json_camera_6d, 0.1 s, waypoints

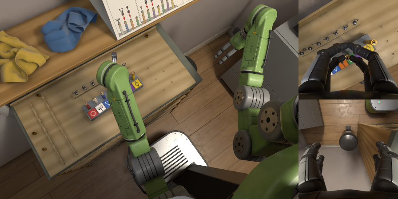R 401 -237 952, -8 27 96, -82 53 -22, 126, tips 18 -74 147, 18 74 147, -18 74 147, -18 -74 147. L -133 -88 814, -10 -8 99, 99 -5 10, 0, tips 19 6 146, 18 -7 145, -18 -14 146, -18 10 147. Base. Camera 894, 8 -27 -96
{"right": {"position": [0.401, -0.237, 0.952], "rotation": [0.562, 0.807, -0.181, -0.823, 0.525, -0.215], "gripper": 0.126, "thumb": [0.018, -0.074, 0.147], "index": [0.018, 0.074, 0.147], "middle": [-0.018, 0.074, 0.147], "ring": [-0.018, -0.074, 0.147]}, "left": {"position": [-0.133, -0.088, 0.814], "rotation": [-0.040, -0.996, -0.083, 0.994, -0.048, 0.097], "gripper": 0.000, "thumb": [0.019, 0.006, 0.146], "index": [0.018, -0.007, 0.145], "middle": [-0.018, -0.014, 0.146], "ring": [-0.018, 0.010, 0.147]}, "base": [0.000, 0.000, 0.000]}

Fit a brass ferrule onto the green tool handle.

{"right": {"position": [0.401, -0.237, 0.953], "rotation": [0.562, 0.807, -0.180, -0.823, 0.525, -0.215], "gripper": 0.126, "thumb": [0.018, -0.074, 0.147], "index": [0.018, 0.074, 0.147], "middle": [-0.018, 0.074, 0.147], "ring": [-0.018, -0.074, 0.147]}, "left": {"position": [-0.133, -0.088, 0.814], "rotation": [-0.041, -0.996, -0.083, 0.994, -0.049, 0.097], "gripper": 0.019, "thumb": [0.019, 0.018, 0.147], "index": [0.018, -0.018, 0.146], "middle": [-0.018, -0.018, 0.147], "ring": [-0.018, 0.019, 0.147]}, "base": [0.000, 0.000, 0.001]}
